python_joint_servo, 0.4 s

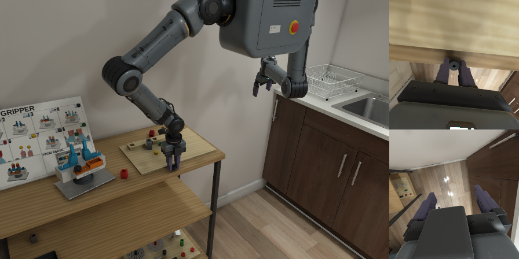R joints -14 -4 24 113 19 -80 -43, 350 -446 164, 24 -21 -95, -3 -98 21, 94. L joints -1 61 -70 108 -24 -47 -88, 133 293 24, 0 0 -100, -10 -100 0, 25. Torso joints 776. Base. Camera -788 855 775, 72 -52 -47, -57 -82 4
right.servo_j([-0.250, -0.071, 0.415, 1.968, 0.331, -1.397, -0.748])
right.gripper.move(0.094)
left.servo_j([-0.018, 1.062, -1.216, 1.892, -0.427, -0.812, -1.529])
left.gripper.move(0.025)
torso.move(0.776)
base.move(0.000, 0.000, 0.000)

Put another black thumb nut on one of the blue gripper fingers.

left.servo_j([-0.023, 1.168, -1.175, 2.068, -0.532, -0.857, -1.391])
left.gripper.move(0.000)
